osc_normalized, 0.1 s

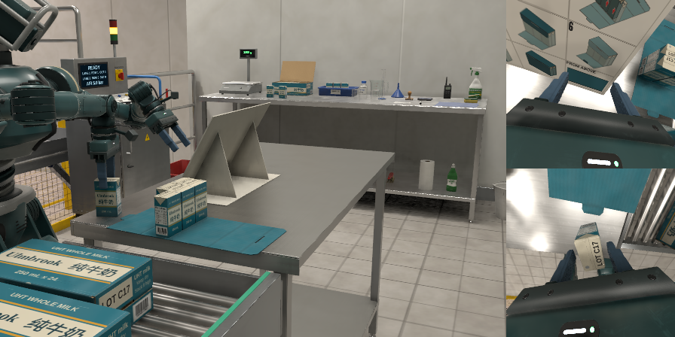R 346 -79 98, 0 0 -100, 8 -100 0, 58. L 488 169 158, 63 -11 -77, -17 -99 0, 78. Base. Camera 945 -1456 471, -13 96 -23, 99 14 0

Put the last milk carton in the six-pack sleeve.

[0.000, -0.003, -0.012, 0.000, 0.000, 0.000, -0.06, 0.000, 0.000, 0.000, 0.000, 0.000, 0.000, -0.42, 0.000, 0.000, 0.000]
